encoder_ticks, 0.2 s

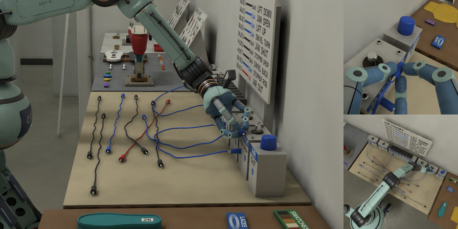R joints 14 60 70 80 -46 63, 673 -359 903, 37 -83 -41, -92 -26 -30, 13, tips 0 -15 146, 11 6 144, -13 8 146. Torso joints 280. Base. Camera 401 -1763 1344, 7 96 -28, 100 -6 2
2205,2731,2845,2961,1527,2763,13,0,-15,146,11,6,144,-13,8,146,280,0,0,2048

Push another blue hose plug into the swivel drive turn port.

2206,2731,2845,2958,1528,2765,8,0,-12,145,11,6,144,-10,4,145,280,0,0,2048
